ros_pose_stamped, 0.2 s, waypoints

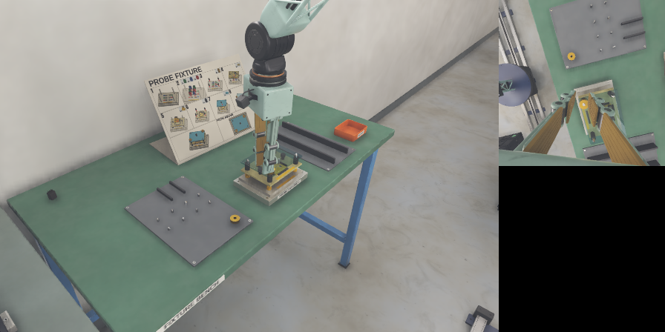R 807 -106 146, 0 0 -100, 93 -37 0, 33. Base. Camera 277 534 710, 55 -60 -57, -73 -68 1
pose: {position: {x: 0.8069, y: -0.1062, z: 0.1460}, orientation: {x: 0.828, y: 0.560, z: 0.000, w: 0.002}}
gripper: {position: 0.0335}
base: {forward: 0.0000, left: 0.0000, turn_left: 0.000}

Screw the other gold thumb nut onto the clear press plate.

pose: {position: {x: 0.8054, y: -0.0794, z: 0.1353}, orientation: {x: 0.749, y: 0.662, z: 0.001, w: 0.002}}
gripper: {position: 0.0395}
base: {forward: 0.0000, left: -0.0001, turn_left: 0.000}
